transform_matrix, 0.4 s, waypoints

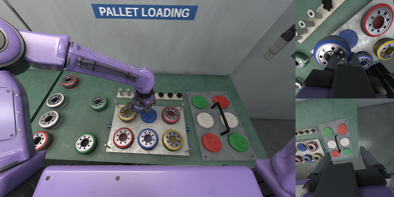R 476 -490 383, 0 0 -100, 0 -100 0, 94. L 400 15 132, 0 1 -100, -75 -66 0, 40. Base. Head 0 57. Camera 121 0 647, 54 0 -84, 0 -100 0
right matrix: 1.000 0.000 0.000 0.476 0.000 -1.000 -0.001 -0.490 0.000 0.001 -1.000 0.383; gripper: 0.094
left matrix: 0.656 -0.755 0.001 0.400 -0.755 -0.656 0.006 0.015 -0.003 -0.004 -1.000 0.132; gripper: 0.040
base: 0.000 0.000 0.000
head: 0.001 0.999

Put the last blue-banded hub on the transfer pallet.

right matrix: 1.000 0.000 0.000 0.475 0.000 -1.000 0.000 -0.490 0.000 0.000 -1.000 0.384
left matrix: 0.646 -0.764 0.003 0.379 -0.764 -0.646 0.005 -0.027 -0.002 -0.005 -1.000 0.068; gripper: 0.028
